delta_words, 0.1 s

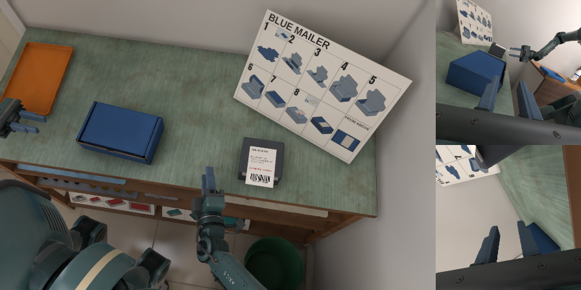R -19 888 299, -8 22 97, -27 93 -24, 30. L -496 867 441, 98 0 -22, -21 -22 -95, 30. Base. Camera 984, 1 92 40, 100 -1 0

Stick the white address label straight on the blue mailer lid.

R right 27 down 9 near 5 tipaway 4 cw 4 tipright 6 L right 0 tipaway 0
